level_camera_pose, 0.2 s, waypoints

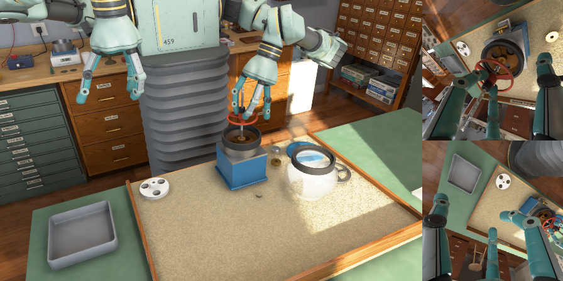R -185 256 594, 0 100 0, 92 0 39, 75, tips 0 -90 144, 20 12 147, -20 12 147. L 79 387 735, -37 90 -24, 75 45 49, 68, tips 0 91 144, 17 -7 150, -15 -7 149. Base. Camera 1393, -2 55 84, 100 3 0
R454564398500600500592500539075t500500500i500500500m500500500 L520597434463590476575545549068t500500500i500500500m500500500 B500500500

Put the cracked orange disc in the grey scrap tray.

R454564398500600500592500539074i499500500m501500500 L519596433473594482579533552054i494500498m507502497
